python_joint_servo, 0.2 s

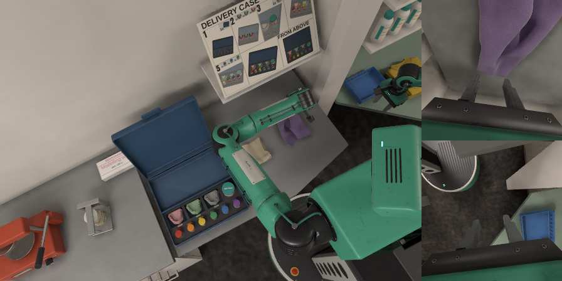R joints 74 90 -95 128 -97 68 -51, 377 -406 110, 0 14 -99, 100 0 0, 46. L joints 77 8 -100 93 50 -79 92, 590 -78 81, 44 0 -90, 0 100 0, 46. Torso joints 735. Base. Camera 56 383 1365, 39 -5 -92, -43 -89 -14
right.servo_j([1.291, 1.562, -1.658, 2.243, -1.700, 1.195, -0.892])
right.gripper.move(0.046)
left.servo_j([1.349, 0.138, -1.745, 1.622, 0.867, -1.381, 1.613])
left.gripper.move(0.046)
torso.move(0.735)
base.move(0.000, 0.000, 0.000)

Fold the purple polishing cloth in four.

right.servo_j([1.291, 1.562, -1.658, 2.243, -1.700, 1.196, -0.891])
left.servo_j([1.376, 0.157, -1.704, 1.675, 0.934, -1.430, 1.594])
